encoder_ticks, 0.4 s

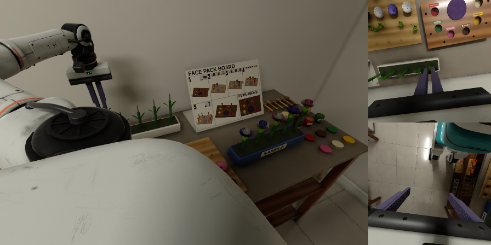R joints 99 42 -62 119 -65 115 -95, 331 -170 373, 0 0 -100, 0 100 0, 128. L joints 83 135 -86 82 -85 89 -142, 14 725 212, 0 0 -100, -100 -1 0, 11. Torso joints 402. Base. Head 69 39. Camera 101 80 603, 28 73 -63, 93 -36 0
3179,2524,1341,3403,1304,3359,963,128,2991,3582,1065,2981,1086,3063,433,11,402,0,0,2048,2831,2491

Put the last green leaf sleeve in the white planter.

3178,2524,1341,3403,1304,3359,962,128,2985,3544,1060,2871,1085,3060,284,0,402,0,0,2048,2831,2491
